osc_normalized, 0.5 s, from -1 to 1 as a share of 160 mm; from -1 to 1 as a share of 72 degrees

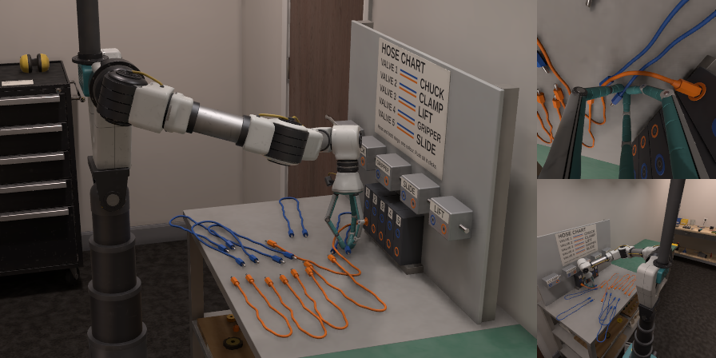R 630 -126 16, -4 -23 -97, 98 -18 0, 4, tips 0 -12 200, 3 4 197, -6 4 199. Base. Camera -233 -2191 1025, 28 90 -34, 96 -29 1

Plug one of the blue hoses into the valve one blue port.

[-0.093, -0.015, 0.159, 0.002, 0.001, 0.261, 1.00, 0.000, 0.000, 0.000, 0.000, 0.000, 0.000, 0.000, 0.000, 0.000, 0.000, 0.000, 0.000]
